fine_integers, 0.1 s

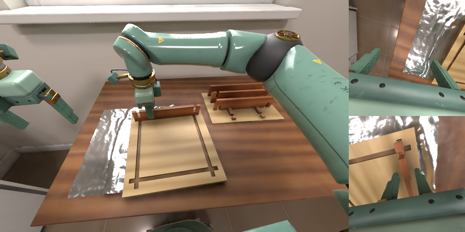R 541 22 63, 0 -1 -100, 100 -3 0, 34. L 474 270 146, 0 0 -100, -4 -100 0, 110. Base. Head -10 50. Camera 245 -13 376, 63 -11 -77, -17 -99 0
54068,2233,6279,22525,21771,-38,3371,47418,26970,14583,31386,-551,4,11000,0,0,0,-1729,8732

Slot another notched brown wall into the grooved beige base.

54381,600,9506,22531,21770,-39,3371,47384,26968,14614,31387,-551,13,11000,8,5,1,-1704,8734
